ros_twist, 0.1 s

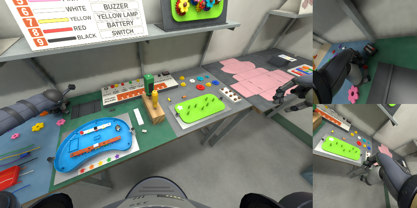R 360 -419 266, 0 0 -100, 100 10 0, 19, tips 15 29 124, 24 64 125, 6 63 125, -10 40 66, -21 39 60. L 530 570 -2, 2 6 -100, -37 -93 -6, 11, tips 18 -29 106, 18 -65 108, 6 -43 74, -10 -40 66, -21 -39 59. Base. Head 0 49. Camera 128 0 532, 66 0 -75, 0 -100 0

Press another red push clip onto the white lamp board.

right_twist: {linear: {x: 0.000, y: 0.000, z: 0.000}, angular: {x: 0.00, y: 0.00, z: 0.00}}
right_gripper: {position: 0.019}
right_thumb: {thumb_x: 0.000, thumb_y: 0.000, thumb_z: 0.000}
right_index: {index_x: 0.000, index_y: 0.000, index_z: 0.000}
right_middle: {middle_x: 0.000, middle_y: 0.000, middle_z: 0.000}
right_ring: {ring_x: 0.000, ring_y: 0.000, ring_z: 0.000}
right_little: {little_x: 0.000, little_y: 0.000, little_z: 0.000}
left_twist: {linear: {x: 0.000, y: 0.000, z: 0.000}, angular: {x: 0.00, y: 0.00, z: 0.00}}
left_gripper: {position: 0.010}
left_thumb: {thumb_x: 0.000, thumb_y: -0.026, thumb_z: 0.000}
left_index: {index_x: 0.000, index_y: 0.025, index_z: 0.000}
left_middle: {middle_x: 0.000, middle_y: 0.000, middle_z: 0.000}
left_ring: {ring_x: 0.000, ring_y: 0.000, ring_z: 0.000}
left_little: {little_x: 0.000, little_y: 0.000, little_z: 0.000}
cmd_vel: {linear: {x: 0.000, y: 0.000}, angular: {z: 0.00}}
head: {pan: 0.00, tilt: 0.00}
